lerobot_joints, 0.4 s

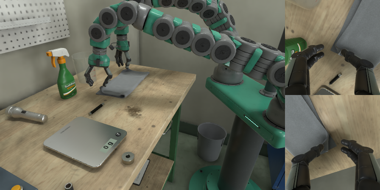R joints 47 11 -24 14 40 28 39, 648 -366 49, 0 0 -100, 48 -88 0, 44, tips 0 -31 146, 12 30 147, -12 30 147. L joints -32 24 5 -1 -2 33 14, 796 -130 53, 16 -8 -98, -98 14 -17, 43, tips 0 31 146, 12 -30 147, -12 -30 147. Camera 749 706 422, -17 -86 -48, -98 20 -1
{"right_j1.pos": 47.2, "right_j2.pos": 10.8, "right_j3.pos": -24.4, "right_j4.pos": 14.0, "right_j5.pos": 39.6, "right_j6.pos": 27.6, "right_j7.pos": 39.1, "right_grip.pos": 35, "right_thumb_x.pos": 0.0, "right_thumb_y.pos": -31.1, "right_thumb_z.pos": 145.7, "right_index_x.pos": 11.5, "right_index_y.pos": 29.7, "right_index_z.pos": 146.9, "right_middle_x.pos": -11.5, "right_middle_y.pos": 29.8, "right_middle_z.pos": 147.0, "left_j1.pos": -31.7, "left_j2.pos": 24.5, "left_j3.pos": 4.6, "left_j4.pos": -1.1, "left_j5.pos": -1.8, "left_j6.pos": 33.5, "left_j7.pos": 14.0, "left_grip.pos": 34, "left_thumb_x.pos": 0.0, "left_thumb_y.pos": 30.8, "left_thumb_z.pos": 145.7, "left_index_x.pos": 11.5, "left_index_y.pos": -29.7, "left_index_z.pos": 146.6, "left_middle_x.pos": -11.5, "left_middle_y.pos": -29.7, "left_middle_z.pos": 146.7}

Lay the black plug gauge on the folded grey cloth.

{"right_j1.pos": 45.5, "right_j2.pos": 8.7, "right_j3.pos": -22.8, "right_j4.pos": 14.5, "right_j5.pos": 40.1, "right_j6.pos": 29.2, "right_j7.pos": 36.8, "right_grip.pos": 35, "right_thumb_x.pos": 0.0, "right_thumb_y.pos": -31.0, "right_thumb_z.pos": 145.8, "right_index_x.pos": 11.5, "right_index_y.pos": 30.1, "right_index_z.pos": 146.9, "right_middle_x.pos": -11.5, "right_middle_y.pos": 30.0, "right_middle_z.pos": 146.9, "left_j1.pos": -31.2, "left_j2.pos": 20.9, "left_j3.pos": 4.5, "left_j4.pos": 2.3, "left_j5.pos": -3.1, "left_j6.pos": 32.0, "left_j7.pos": 12.4, "left_grip.pos": 35, "left_thumb_x.pos": 0.0, "left_thumb_y.pos": 31.0, "left_thumb_z.pos": 145.7, "left_index_x.pos": 11.5, "left_index_y.pos": -29.9, "left_index_z.pos": 146.5, "left_middle_x.pos": -11.5, "left_middle_y.pos": -29.9, "left_middle_z.pos": 146.7}
